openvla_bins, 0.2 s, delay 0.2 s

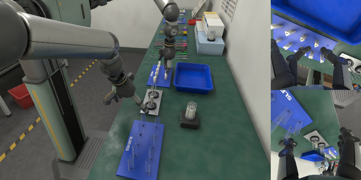R -15 53 727, 27 59 76, -75 -37 55, 126, tips 0 -75 145, 23 74 147, 0 74 147, -23 74 147. L 183 -122 1007, 2 77 64, 8 64 -76, 26, tips 0 22 145, 23 -103 129, 0 -21 147, -23 -102 129. Base. Camera 568, -3 -81 -58

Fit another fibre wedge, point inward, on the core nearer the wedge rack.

128 128 128 128 128 128 255 128 128 128 128 128 128 128 128 128 128 128 128 129 135 132 129 128 129 52 128 128 128 128 128 128 128 128 128 128 128 128 128 128 128
